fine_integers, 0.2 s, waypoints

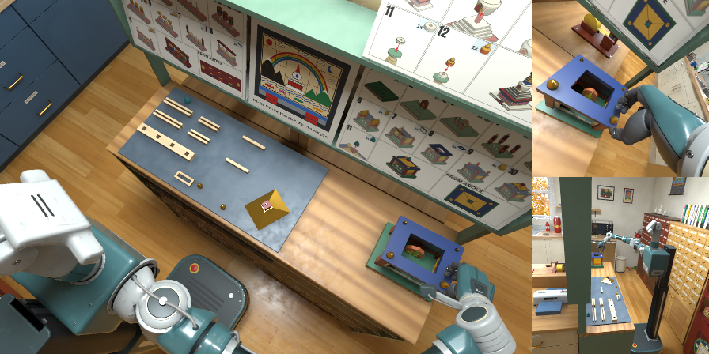R 468 -650 171, 0 0 -100, 100 3 0, 34, tips 15 22 125, 24 71 126, 6 71 125, -10 40 65, -22 40 58. Base. Camera 183 -367 1027, 30 26 -92, 57 -82 -5
46818,-64961,17073,-21862,-22537,-77,3441,1479,2182,12472,2405,7127,12550,587,7120,12496,-977,4044,6496,-2183,3975,5850,0,0,0

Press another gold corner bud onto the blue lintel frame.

46406,-63123,18983,-21605,-22759,-80,3416,1495,2184,12474,2402,7133,12548,583,7067,12579,-977,4044,6615,-2181,3980,5935,-1,4,-4
